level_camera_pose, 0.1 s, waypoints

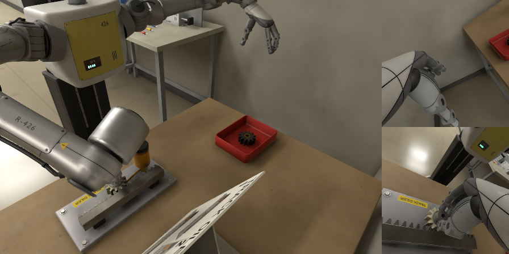R -181 468 409, -1 100 -1, -47 0 88, 17, tips 16 33 133, 26 68 135, 6 65 134, -11 45 62. L 254 332 945, 0 100 0, -80 0 60, 104, tips 9 10 133, 25 -112 135, 7 -113 135, -11 -113 131. Base. Camera 542, 1 61 79, 100 -1 0
R455617352499600499453500588017t500500500i500500500m500500500r500500500 L564583486500600500420500560104t500500500i500500500m500500500r500500500 B500500500

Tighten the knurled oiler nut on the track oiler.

R454617352500600500549500587002t501527490i497486495m500493497r500501499 L563583486500600500420500560104
